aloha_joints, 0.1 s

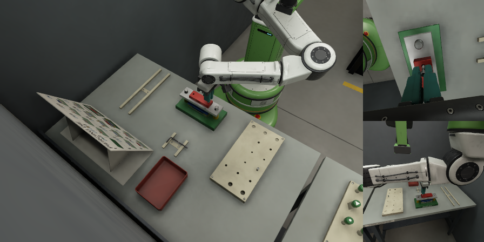R joints -75 77 106 132 -69 -87 31, 602 41 143, 0 0 -100, 100 0 0, 9. Torso joints 531. Base. Camera 1148 389 993, -39 -37 -85, -61 79 -6
[-1.305, 1.346, 1.855, 2.297, -1.213, -1.514, 0.534, 0.09, 0.531, 0.000, 0.000, 0.000]

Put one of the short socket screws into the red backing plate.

[-1.306, 1.341, 1.863, 2.293, -1.205, -1.510, 0.536, 0.00, 0.531, 0.000, 0.000, 0.000]
